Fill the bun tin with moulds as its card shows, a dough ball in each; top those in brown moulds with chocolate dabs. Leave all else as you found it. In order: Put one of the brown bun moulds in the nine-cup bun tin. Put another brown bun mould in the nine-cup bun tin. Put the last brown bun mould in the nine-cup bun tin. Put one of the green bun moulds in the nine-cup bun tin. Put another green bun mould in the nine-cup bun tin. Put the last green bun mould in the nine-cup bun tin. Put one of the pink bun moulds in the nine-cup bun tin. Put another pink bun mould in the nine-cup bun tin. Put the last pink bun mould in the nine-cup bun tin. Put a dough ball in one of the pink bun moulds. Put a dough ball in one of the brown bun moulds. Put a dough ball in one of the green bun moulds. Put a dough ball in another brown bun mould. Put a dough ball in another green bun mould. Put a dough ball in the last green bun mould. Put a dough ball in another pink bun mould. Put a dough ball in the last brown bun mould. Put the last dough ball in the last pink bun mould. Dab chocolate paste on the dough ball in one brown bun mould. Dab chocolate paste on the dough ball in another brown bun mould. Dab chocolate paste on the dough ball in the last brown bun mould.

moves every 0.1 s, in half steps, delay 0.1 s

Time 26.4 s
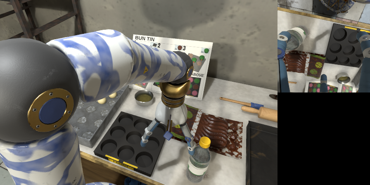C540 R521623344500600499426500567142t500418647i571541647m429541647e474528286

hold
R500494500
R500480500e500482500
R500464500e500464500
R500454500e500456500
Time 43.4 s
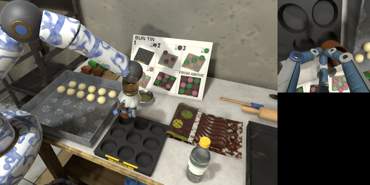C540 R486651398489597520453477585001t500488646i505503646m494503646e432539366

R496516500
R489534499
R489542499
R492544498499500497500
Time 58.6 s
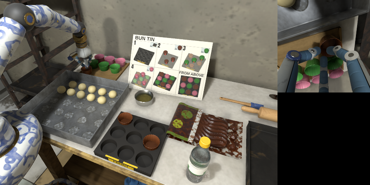C540 R417654501491598520461478590015t500484646i514508647m486508647e396555421

R497548514
R497550514
R496534507
R499518502
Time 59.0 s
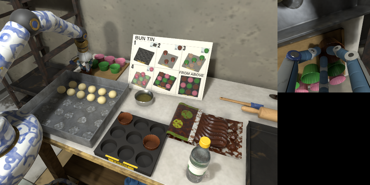C540 R416662503491597521461477589015t500484646i514508647m486508647e397560424

hold
hold
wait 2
Rt500502500i497499500m503498500
R500500500t500504500i495497500m505497500
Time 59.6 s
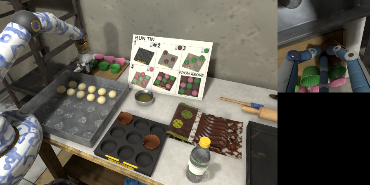C540 R416664503491597521461477589015t500484646i514508647m486508647e397562424

hold
Rt500504500i495497499m505497499
Rt500499500i495497499m505497499
Ri495497500m505497500
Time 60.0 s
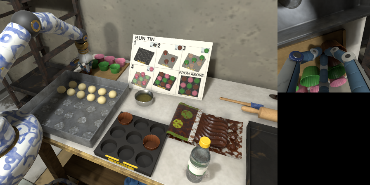C540 R416664503491597521461477589005t500488647i508505647m492505647e397562424

Rm504497500
Rt500505498i497498497m503498497
Rt500510497i492496494m508496494
R498496499m508496494
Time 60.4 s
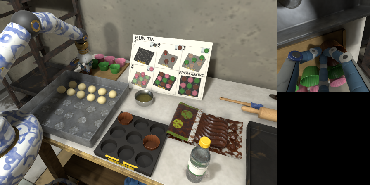C540 R416664503491597521461477589002t500487646i507503647m494503647e397562424

R499476497
R505454491
R514440467500504500500
R524440443500508500500e496430460
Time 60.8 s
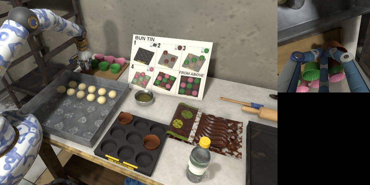C540 R417657502491597521462477589000t500490646i506504646m494504646e397559423

R533462421500510500500
R540486408500512500500
R543498401497514501500
R544498399497516501500
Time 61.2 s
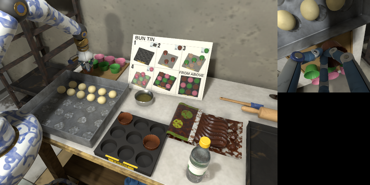C540 R425651484493597523469476592000t500490646i506504646m494504646e398544412

R543500401497516501500
R543500401497516501500
R543500401498514499500
R542500400498514499500
